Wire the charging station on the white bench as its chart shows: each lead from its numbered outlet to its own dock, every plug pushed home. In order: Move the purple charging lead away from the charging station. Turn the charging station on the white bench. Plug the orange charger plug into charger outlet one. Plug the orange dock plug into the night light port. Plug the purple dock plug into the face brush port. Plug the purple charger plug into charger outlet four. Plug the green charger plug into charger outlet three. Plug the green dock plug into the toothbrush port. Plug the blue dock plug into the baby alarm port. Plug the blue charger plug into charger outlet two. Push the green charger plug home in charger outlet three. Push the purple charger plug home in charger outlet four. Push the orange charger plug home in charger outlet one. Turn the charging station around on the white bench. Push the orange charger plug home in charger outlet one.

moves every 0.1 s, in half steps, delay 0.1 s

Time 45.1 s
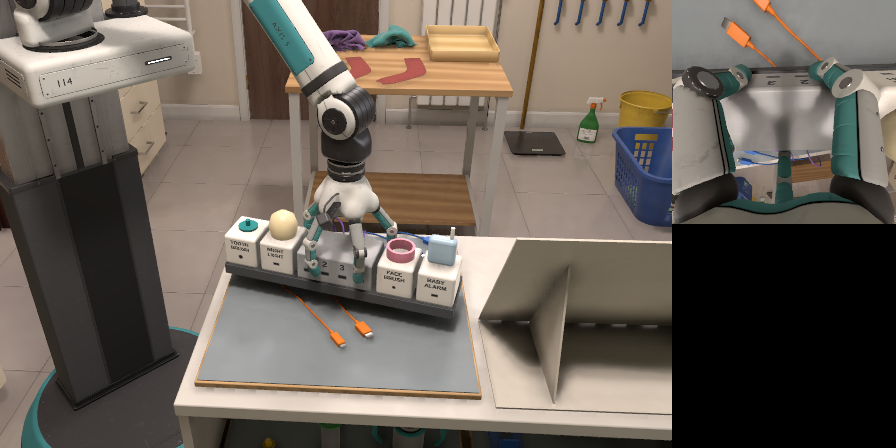C531 R504654473500600499476501597103t500432646i560473649m548562646r481527647l433484646e440518510

R496480479497534501500
R497480477497534501500
R495480476497536501500
R494480475497536501500
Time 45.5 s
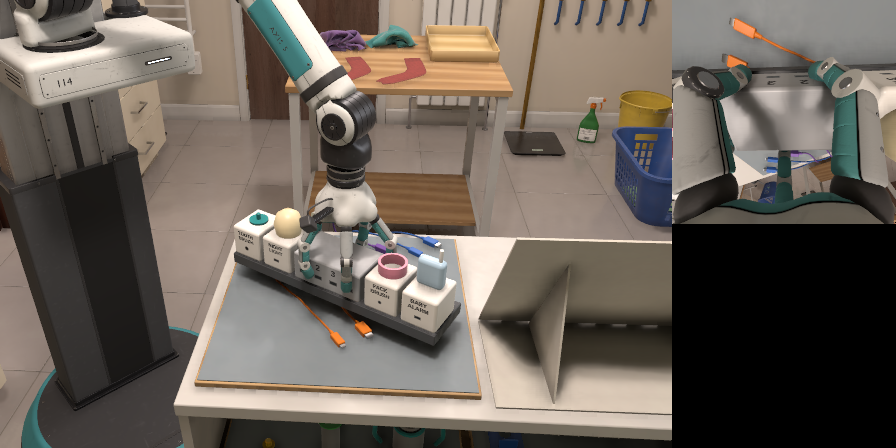C531 R504654468500600498503502600103t500432646i560473649m548562646r481527647l433484646e440520508

R495478476497534501500
R494478478499534502500
R494480478499536502500
R494480478499536502500
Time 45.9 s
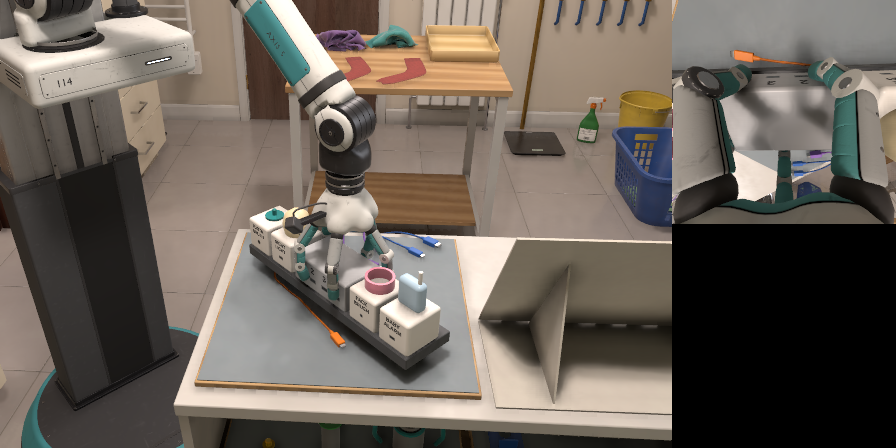C531 R503654463500600498530502595103t500432646i559473649m548562646r481527647l433484646e439522506

R495478476499534502500
R495478476499534502500
R494478478499536502500
R493478477499536502500
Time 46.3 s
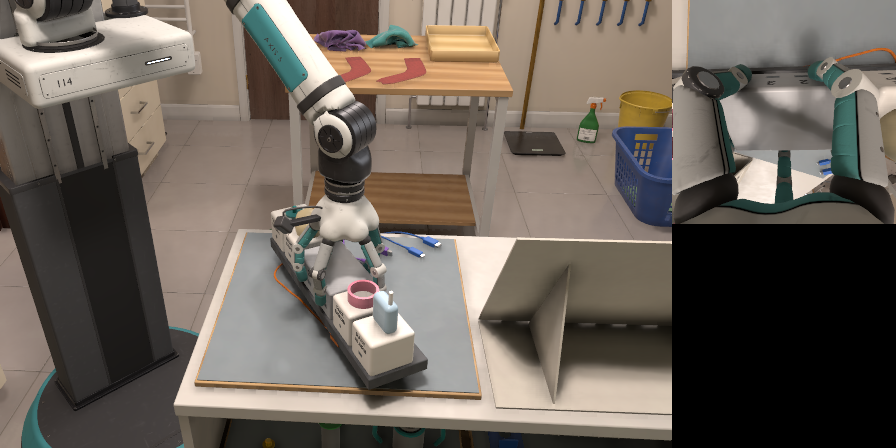C531 R503654457499600498554502584103t500432646i559473649m548562646r481527647l433484646e439524503

R493478477499534502500
R493478477499534502500
R496480479499536502500
R497480477499536502500
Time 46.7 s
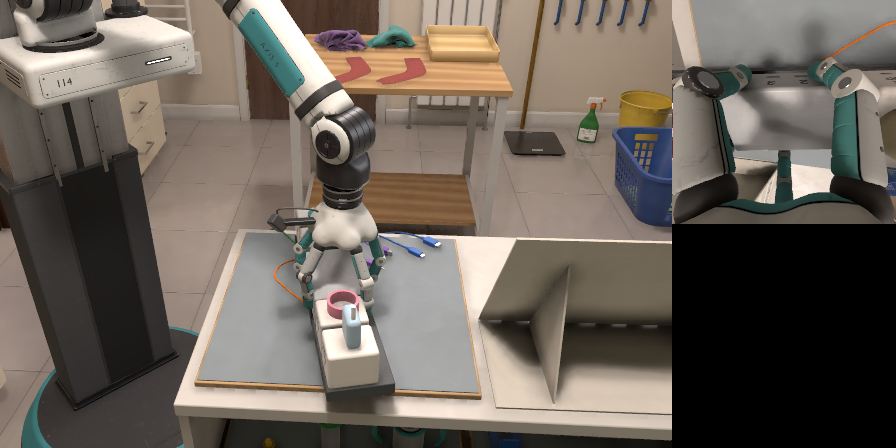C531 R502653452499600498575502566103t500432646i559472649m548562646r481527647l433484646e438526501

R495478476499536502500
R493476477500534500500
R494478478502534501500
R494480478502536501500
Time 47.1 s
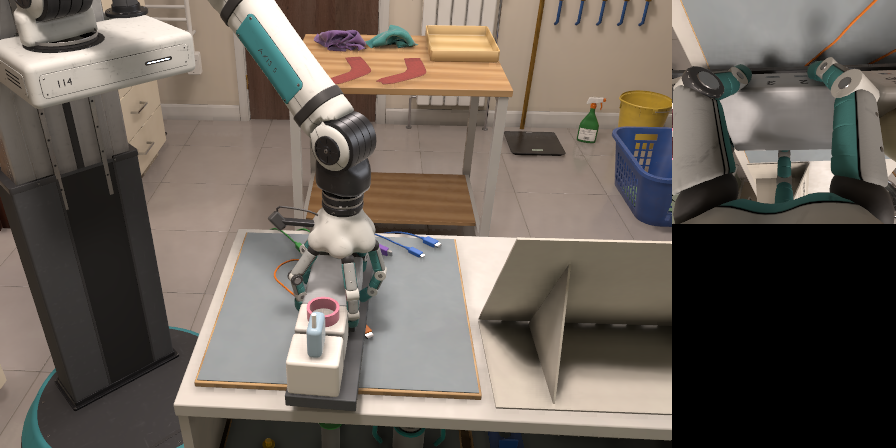C531 R502653447499600498590502543103t500432646i559472649m548562646r481527647l433484646e437528499

R495480476499536502500
R494478478499534502500
R494478478502534501500
R494478478502536501500
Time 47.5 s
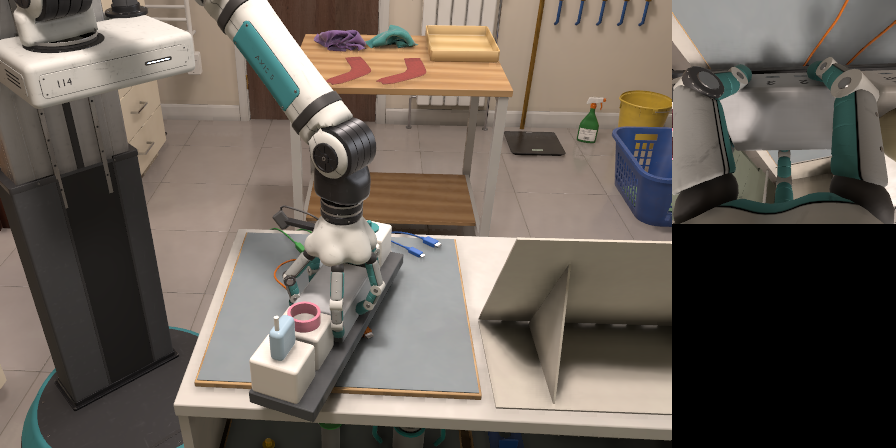C531 R501654442498600498598502518103t500432646i559472649m548562646r481527647l433484646e437531497

R494478478500536500500
R494478478500536500500
R493478477502536501500
R495478476502534501500
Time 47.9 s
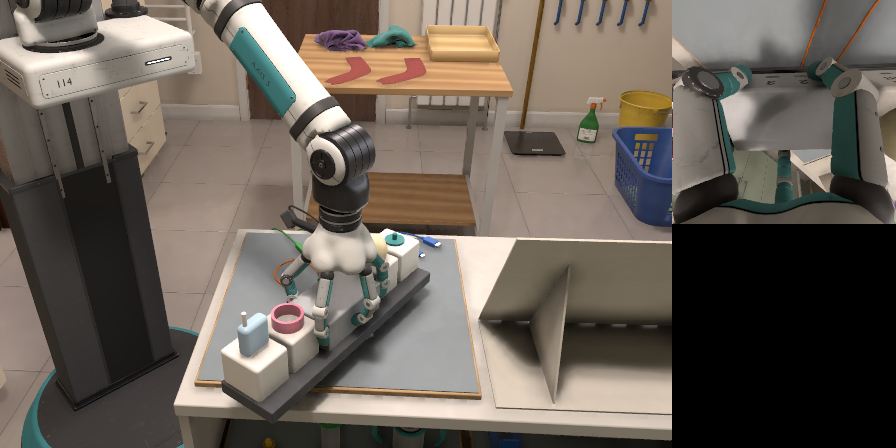C531 R501653437498600499599502490103t500432646i558472649m548561646r481527647l433484646e436534494

R495478476502534501500
R496478479502536501500
R494478478501536498500
R495478476501534498500
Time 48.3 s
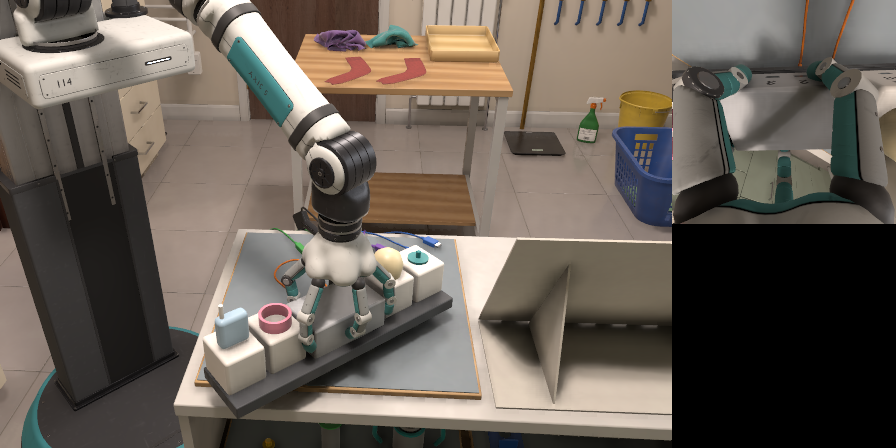C531 R500654432497600500593502464103t500432646i558472649m548561646r481527647l433483646e435539492

R494478475502534501500
R494478478502536501500
R494478478501536498500
R494478478501536498500
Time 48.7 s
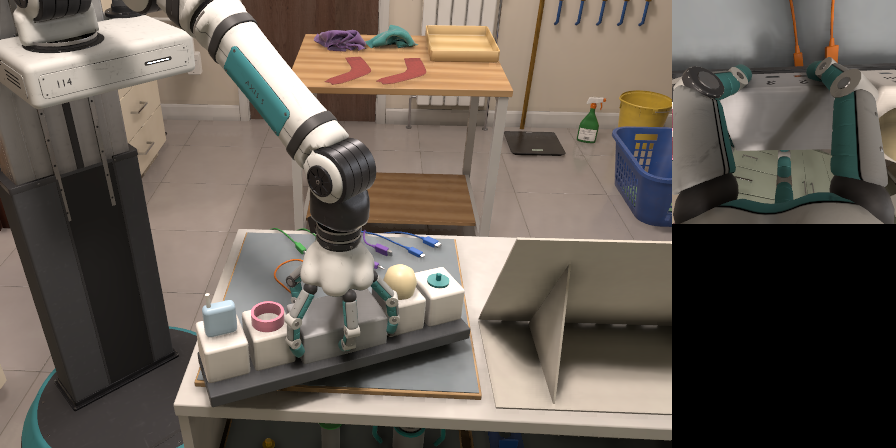C531 R500654427498600500580502440103t500432646i558472649m548561646r481527647l433484646e435543490

R495478476500536500500
R494478478500534500500
R494476483501526498500
R494476487501518498500
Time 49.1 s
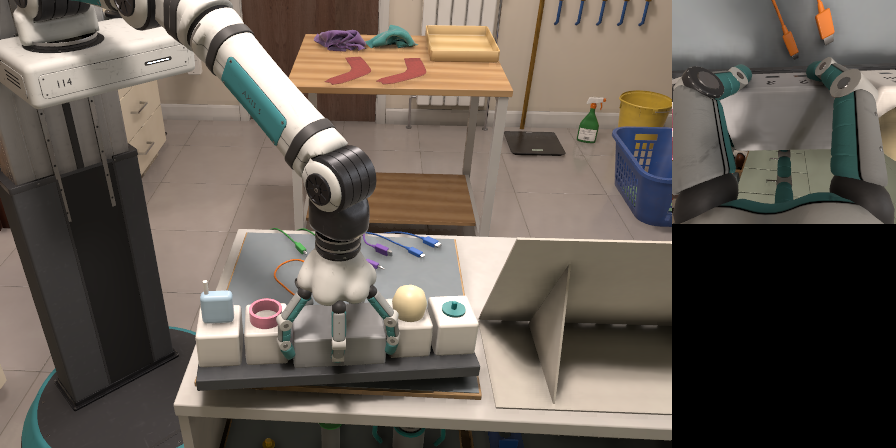C531 R499654421497600499561501421103t500432646i558472649m548561646r481527647l433484646e434549488

R496476495501510498500
hold
hold
R496478502504500498500
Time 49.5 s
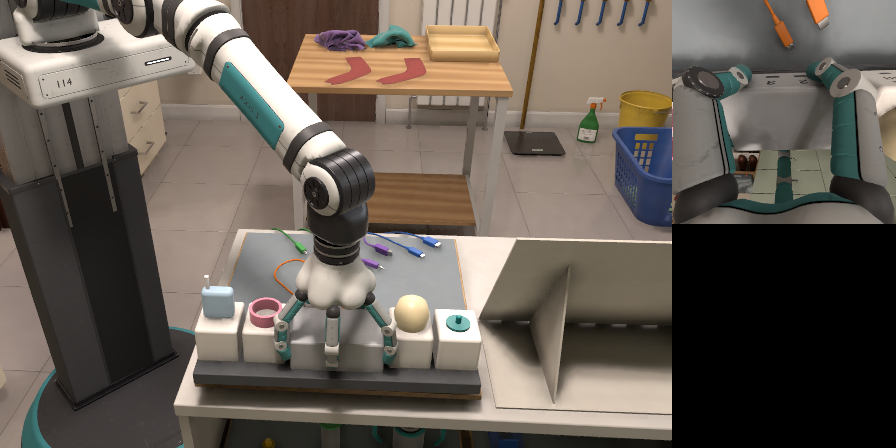C531 R499654420498600499553501415103t500432646i558472649m548561646r481527647l433483646e434550487

hold
hold
hold
hold
